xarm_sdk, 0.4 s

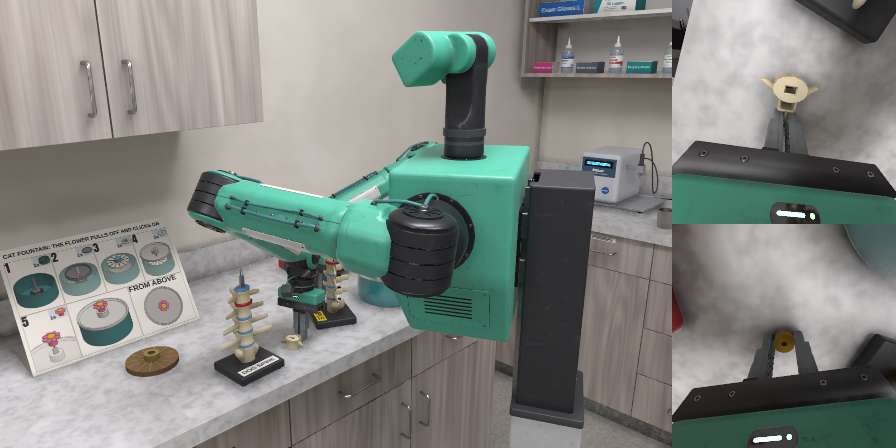R 532 -401 18, 0 0 -100, -92 39 0, 25. L 460 -124 17, 2 9 -100, 99 -13 1, 4. Base. Camera -117 1036 679, 36 -89 -28, -93 -37 -3
right.set_servo_cartesian([532.4, -400.6, 17.7, 179.9, 0.2, -112.9])
right.set_gripper_position(193)
left.set_servo_cartesian([459.6, -123.8, 16.6, 179.7, -5.0, 82.8])
left.set_gripper_position(33)
base.move(0.0, 0.0, 0.0)

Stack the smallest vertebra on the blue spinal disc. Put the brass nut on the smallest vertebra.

right.set_servo_cartesian([532.1, -400.9, 31.3, 180.0, 0.1, -112.9])
right.set_gripper_position(0)
left.set_servo_cartesian([458.9, -123.9, 35.1, 180.4, -4.8, 82.7])
left.set_gripper_position(0)
base.move(0.0, -0.1, 0.0)
